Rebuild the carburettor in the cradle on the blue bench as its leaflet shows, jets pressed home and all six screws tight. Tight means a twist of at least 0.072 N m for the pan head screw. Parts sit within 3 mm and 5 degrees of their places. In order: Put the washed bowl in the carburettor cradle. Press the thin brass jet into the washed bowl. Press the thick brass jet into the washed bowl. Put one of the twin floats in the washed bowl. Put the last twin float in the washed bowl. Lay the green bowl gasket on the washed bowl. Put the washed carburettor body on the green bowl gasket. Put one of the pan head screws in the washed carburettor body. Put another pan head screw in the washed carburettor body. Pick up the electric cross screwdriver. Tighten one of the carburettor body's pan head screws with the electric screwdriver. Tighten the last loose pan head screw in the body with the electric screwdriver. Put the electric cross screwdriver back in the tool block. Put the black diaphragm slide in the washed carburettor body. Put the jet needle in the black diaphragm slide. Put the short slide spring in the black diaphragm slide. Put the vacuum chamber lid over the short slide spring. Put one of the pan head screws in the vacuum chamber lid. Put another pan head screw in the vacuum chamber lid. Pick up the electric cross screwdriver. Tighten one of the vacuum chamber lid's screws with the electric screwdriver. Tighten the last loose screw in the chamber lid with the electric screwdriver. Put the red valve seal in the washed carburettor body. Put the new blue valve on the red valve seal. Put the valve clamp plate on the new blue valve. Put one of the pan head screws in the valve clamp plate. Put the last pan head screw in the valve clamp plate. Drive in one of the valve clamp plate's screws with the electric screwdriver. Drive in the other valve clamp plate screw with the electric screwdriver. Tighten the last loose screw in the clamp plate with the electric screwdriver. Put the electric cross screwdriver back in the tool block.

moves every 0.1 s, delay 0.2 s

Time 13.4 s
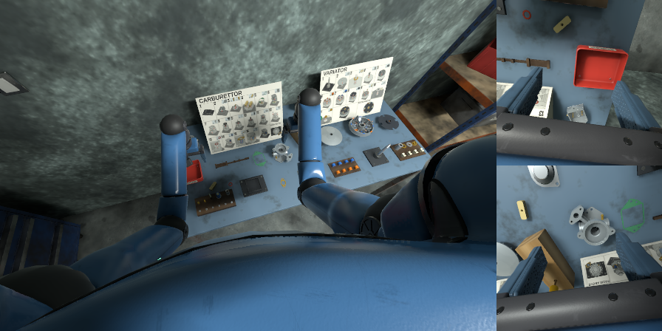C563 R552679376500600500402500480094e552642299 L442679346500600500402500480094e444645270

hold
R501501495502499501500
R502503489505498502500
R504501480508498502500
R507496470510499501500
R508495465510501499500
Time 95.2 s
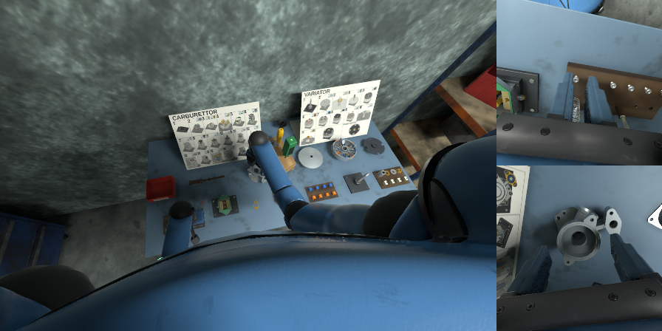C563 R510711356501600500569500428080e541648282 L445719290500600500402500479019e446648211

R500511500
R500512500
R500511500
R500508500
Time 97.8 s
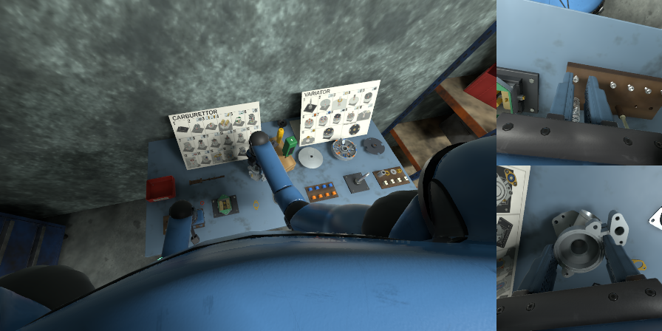C563 R510712356500600500570500428062e541648282 L445719290500600500402500479019e446648210

R475489471500498500500
R469492465500498500500
R466494461499497500500
R465494460499497500500
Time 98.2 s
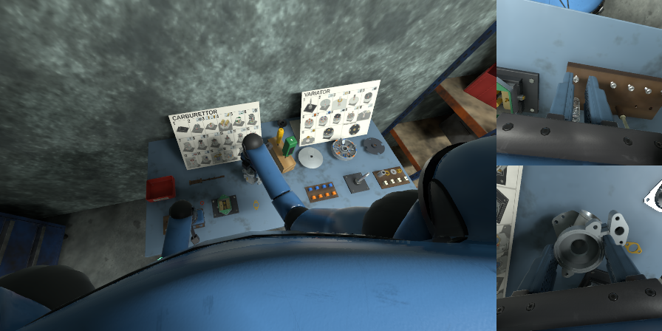C563 R501705346500600501571500430062e541649275 L445719290500600500402500479019e446648211

R465494460500497500500
R465494461500497500500
R466494462499497500500
R470496467499498500500
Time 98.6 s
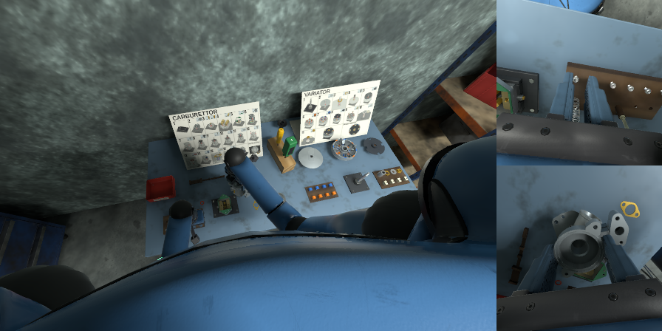C563 R487703330501600501574500433062e540650270 L445719290500600500402500479019e446648211

R476501475500498500500
R485508485
R493512493
R497508498
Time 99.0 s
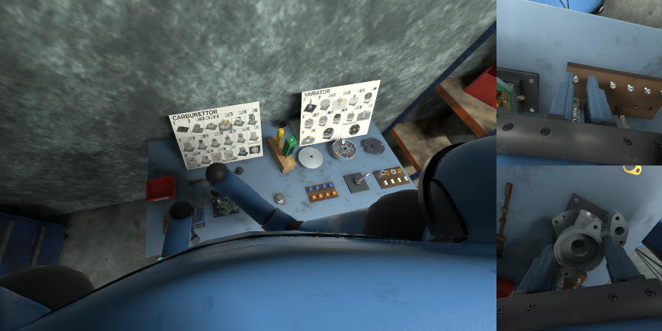C563 R473703315501600501577500436062e538650267 L445719290500600500402500479019e446648211

R500502499
hold
R500499500
hold
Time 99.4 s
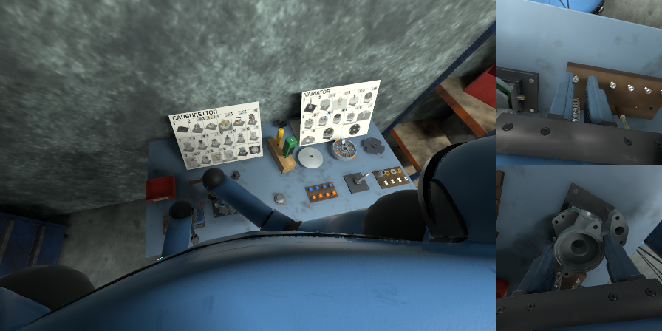C563 R472706313501600500577500436062e537650267 L445719290500600500402500479019e446648210

R500501500
R501502500499500501500
R501502500
R501501500
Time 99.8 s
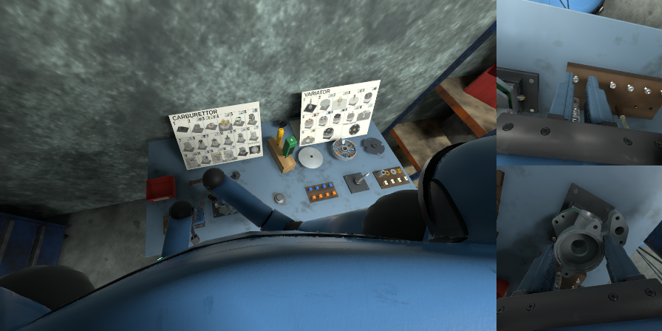C563 R472707314500600500577500436062e538650267 L445719290500600500402500479019e446648211

R500501500
R500502499
R500502499
R500502500
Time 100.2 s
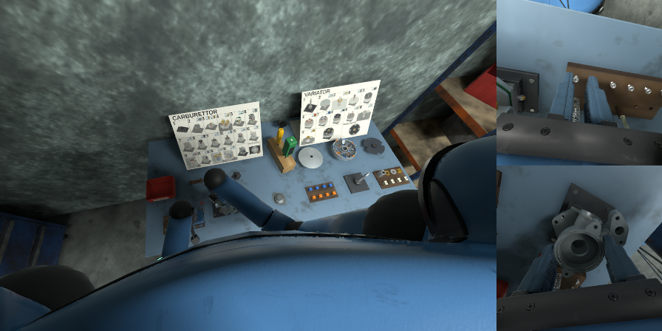C563 R472708314500600500577500436062e538650267 L445719290500600500402500479019e446648211

hold
hold
R501501500500500500515
R501501500500500500510
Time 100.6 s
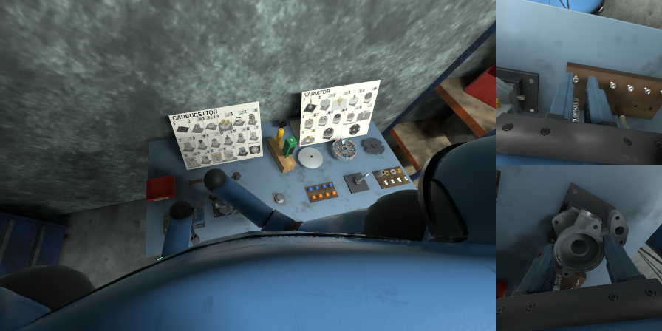C563 R472708314500600500577500436062e538650267 L445719290500600500402500479019e446648211

hold
hold
R500494500
R501484500
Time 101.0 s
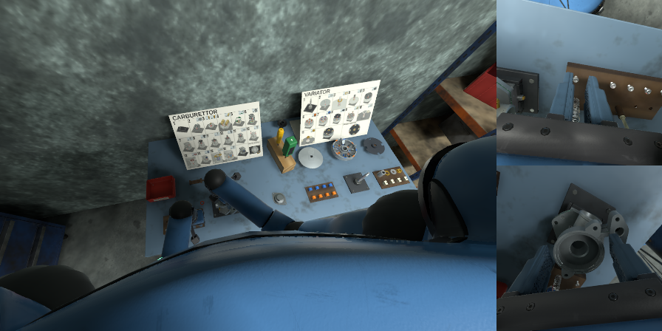C563 R473709314500600500577500436075e538650267 L445719290500600500402500479019e446648211

R507479503501503500500
R517480506503508501500
R525481509504513501500
R531482510505515501503
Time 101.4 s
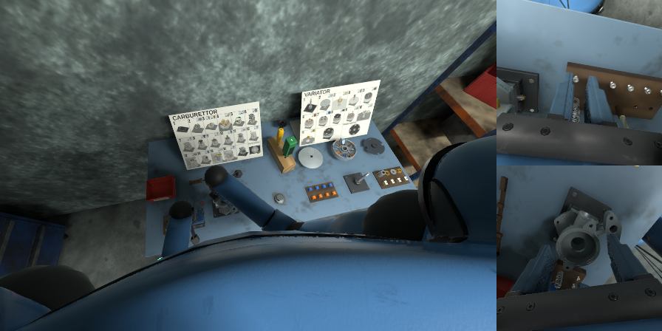C563 R475702315500600501575501433072e539650267 L445719290500600500402500479019e446648211

R533482510505517502500
R533481509505518503500
R532480507504518503500
R531479504504517503495
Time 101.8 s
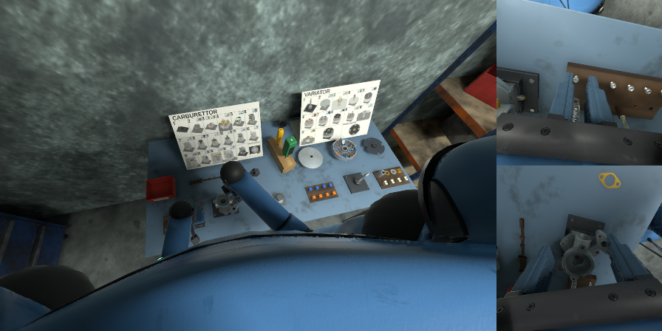C563 R490692320497599510553510416075e549652260 L445719290500600500402500479019e446648211

R530479503504517503500
R530480502503518503500
R530480502503518503505
R529480502503518504500
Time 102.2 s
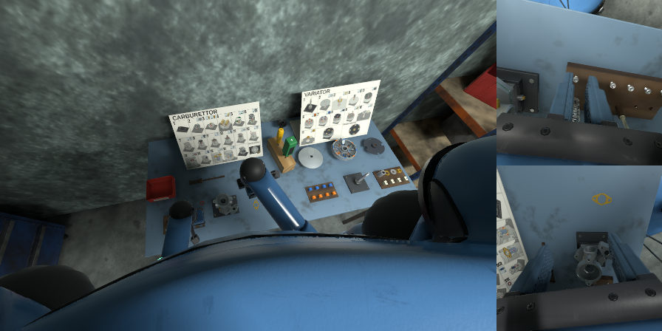C563 R503684321495599516531517406075e554652255 L445719290500600500402500479019e446648211

R528482503502518504500
R526483504502517504500
R524484504502517505500
R524486505501518505500
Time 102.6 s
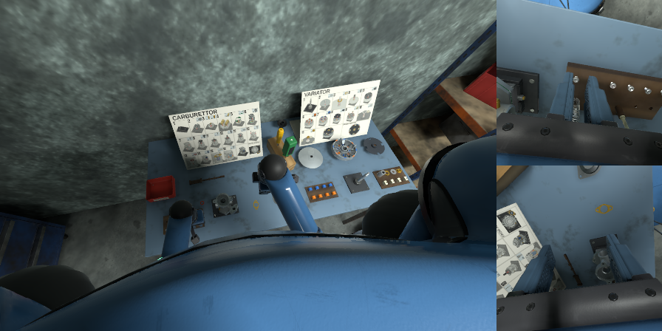C563 R515675322494598521502521402070e557651248 L445719290500600500402500479019e446648211

R523487507501518505500
R521488509501517505500
R520489512500517505500
R519492515500518505500
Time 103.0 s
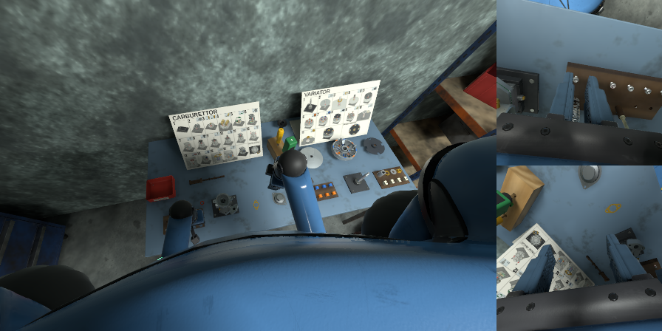C563 R526669325491596525474522406070e556651245 L445719290500600500402500479019e446648211

R517496517500518505500
R516498518499517506500
R515500521499517506500
R513504524500518505500
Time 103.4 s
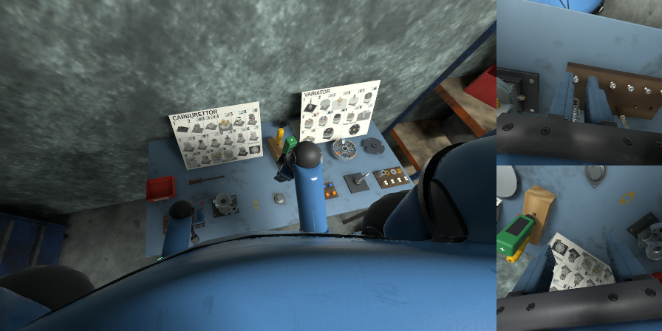C563 R535666333490596527445517418070e553651250 L445719290500600500402500479019e446648211

R512507528499518506500
R511510531499517506500
R511513534499517506500
R512515536499517506500
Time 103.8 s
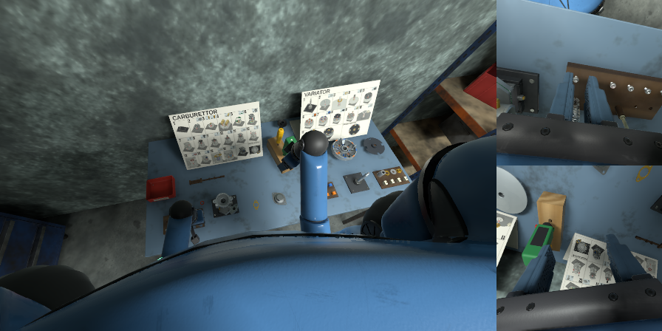C563 R540669345488595528423509437070e551652259 L445719290500600500402500479019e446648211

R514514536499514505500
R514512533499511504500
R513508527500508503500
R513502519500505501500
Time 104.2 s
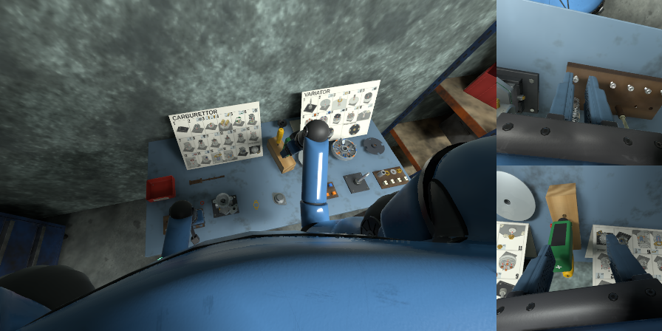C563 R546675359487595529412502453070e551651268 L445719290500600500402500479019e446648211

R510498511500502500500
hold
hold
hold
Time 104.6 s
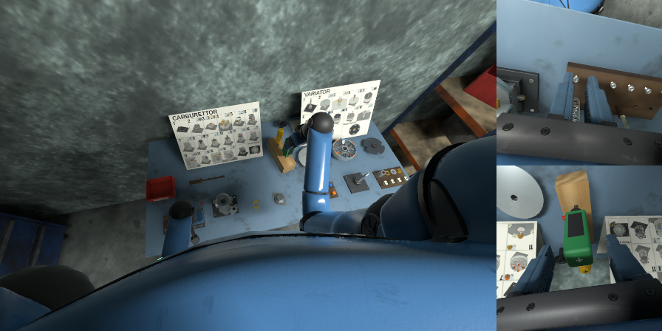C563 R550676367487595529409500459070e552650275 L445719290500600500402500479019e446648210

R500500500
L500503500
L502508501
L502511501
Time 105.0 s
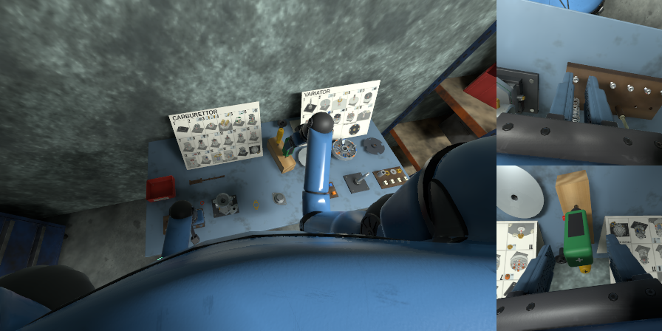C563 R550676367487595529409500459070e553650276 L445720290500600500402500479019e446648211

L502511501500500499500
L501509500
L500507500
L500505500
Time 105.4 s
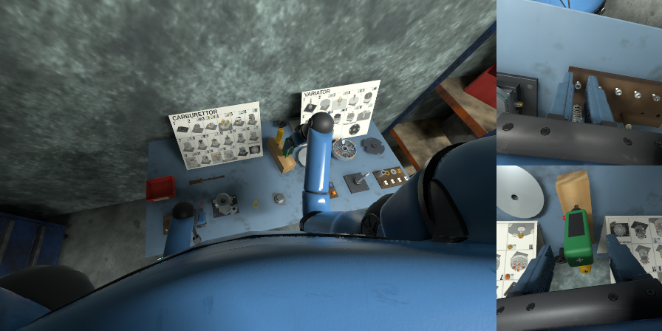C563 R550676367487595529409500459070e553650276 L445725290500600500402500479019e446649212

hold
hold
L500499501500500500481
hold
L500500500
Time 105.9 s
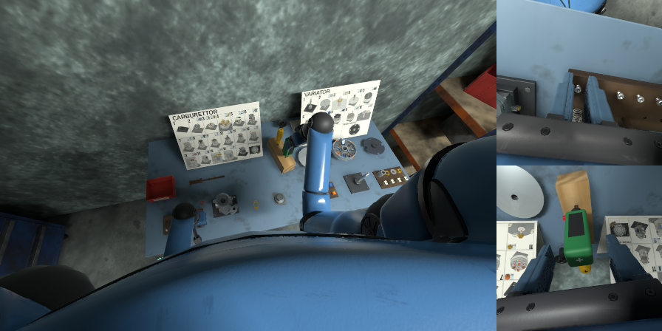C563 R550676367487595529409500459070e553650276 L445726290500600500402500479019e446649212

hold
hold
hold
hold
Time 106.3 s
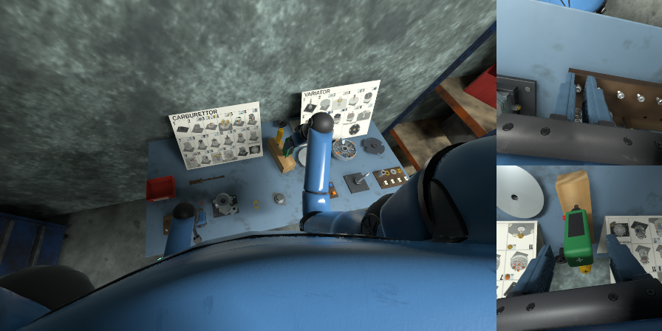C563 R550676367487595529409500459070e553650276 L445726290500600500402500479009e446649212

L500496500
L500493499
L500491499
L500491500
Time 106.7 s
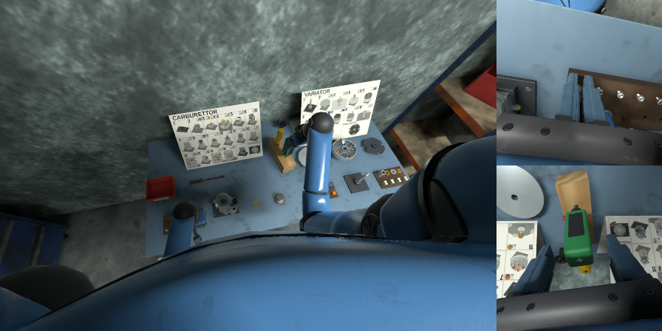C563 R550676367487595529409500459070e553650276 L445725290500600500402500479008e446649212

L500494500
hold
hold
hold
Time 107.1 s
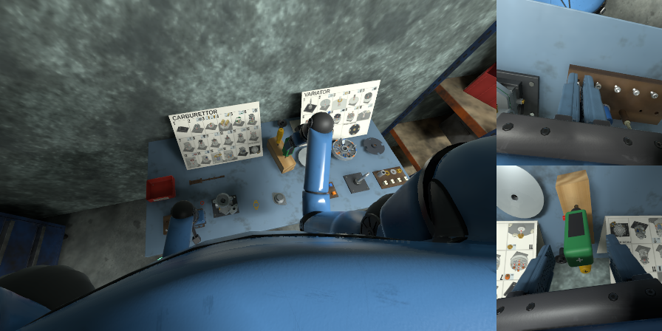C563 R550676367487595529409500459070e553650276 L445722290500600500402500479008e446649212

L503491501
L508481502
L519478506499500501500
L530479511
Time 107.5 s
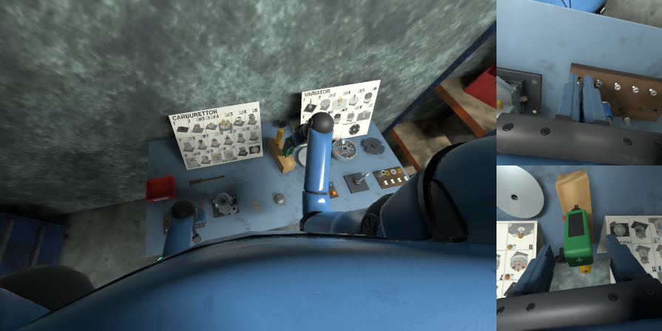C563 R550676367487595529409500459070e553650276 L446719291500600500402500478008e446649211

L538478515
L542476516499500500500
L542477516
L538482515
